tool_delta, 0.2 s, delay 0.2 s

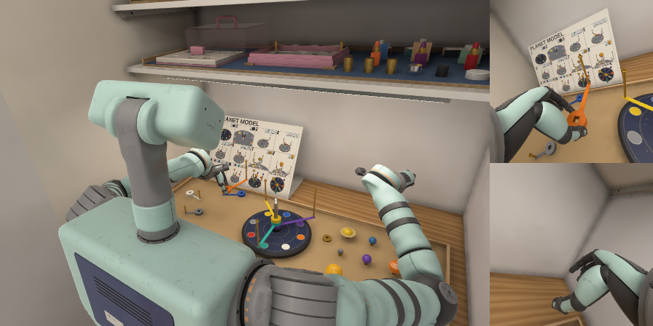R 439 536 776, 23 85 47, 87 -40 29, 35, tips 13 6 104, 13 71 105, 5 37 62. L -99 583 899, 35 94 0, 0 0 -100, 17, tips 14 -19 104, 13 -58 105, 5 -38 52. Base. Camera 737, -3 48 88, 100 6 0

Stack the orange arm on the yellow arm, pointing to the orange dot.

R500500500500500500501t500499500i500501500m500500500 L543513466490502525485t504465485i506535483m500500500 B500500500
